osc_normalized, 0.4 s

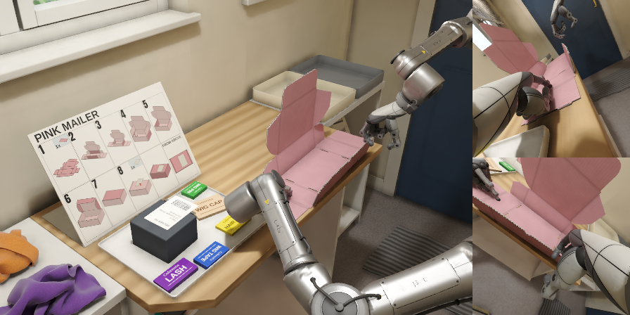R 485 -137 893, -13 1 -99, 99 -4 -13, 24, tips 15 23 122, 17 79 124, 7 47 80, -11 43 71. L 650 184 784, 5 -38 -92, -13 91 -39, 0, tips 27 -85 103, 31 -118 131, 5 -43 69, -10 -40 63. Base. Camera 169 1100 1591, 48 -71 -52, -83 -56 0

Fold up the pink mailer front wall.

[-0.216, -0.371, 0.012, 0.000, 0.083, -0.001, 0.54, 0.000, 0.000, 0.000, 0.000, 0.000, 0.000, 0.000, 0.000, 0.000, 0.000, 0.000, 0.000, -0.001, -0.002, 0.001, 0.000, 0.000, 0.000, 1.00, 0.000, 0.000, 0.000, -0.007, -0.004, -0.002, 0.000, 0.000, 0.000, 0.000, 0.000, 0.000, 0.000, 0.000, 0.000]
